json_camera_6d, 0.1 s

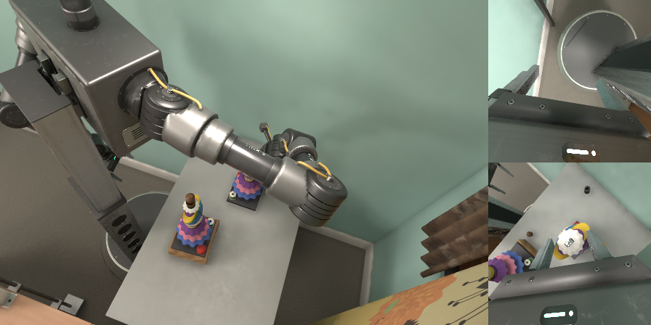R 36 -20 1139, -39 11 92, 79 -47 39, 62. L -554 26 1460, 27 47 84, -31 87 -39, 110. Base. Camera 1967, 9 -53 -84
{"right": {"position": [0.036, -0.020, 1.139], "rotation": [-0.473, -0.875, -0.098, 0.791, -0.472, 0.389], "gripper": 0.062}, "left": {"position": [-0.554, 0.026, 1.460], "rotation": [0.910, 0.157, -0.384, -0.312, 0.868, -0.385], "gripper": 0.110}, "base": [0.000, 0.000, 0.000]}

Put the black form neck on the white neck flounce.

{"right": {"position": [0.038, -0.020, 1.133], "rotation": [-0.474, -0.875, -0.098, 0.791, -0.472, 0.389], "gripper": 0.062}, "left": {"position": [-0.554, 0.026, 1.460], "rotation": [0.910, 0.156, -0.384, -0.312, 0.868, -0.385], "gripper": 0.110}, "base": [0.000, 0.000, 0.000]}
